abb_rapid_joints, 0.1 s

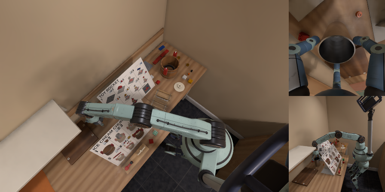R joints -9 59 46 0 65 -88, 673 110 894, 5 3 -100, -11 99 3, 84, tips 0 -52 146, 43 25 147, -42 24 147. Torso joints 280. Base. Camera 246 181 1861, 16 -34 -93, -94 -34 -4
MoveAbsJ [-8.5,59.0,45.6,0.4,64.9,-88.2], vmax, fine, tool0;
g_MoveTo 83.7;
Set_thumb [0.0,-52.3,146.4];
Set_index [42.9,24.6,146.6];
Set_middle [-41.6,23.8,146.5];
Set_torso [280.0];
Set_base [0.0,0.0,0.0];

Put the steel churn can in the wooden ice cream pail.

g_MoveTo 79.3;
Set_thumb [0.0,-46.5,146.4];
Set_index [44.4,25.8,146.5];
Set_middle [-38.6,22.4,146.5];
Set_base [-0.2,-0.1,0.0];
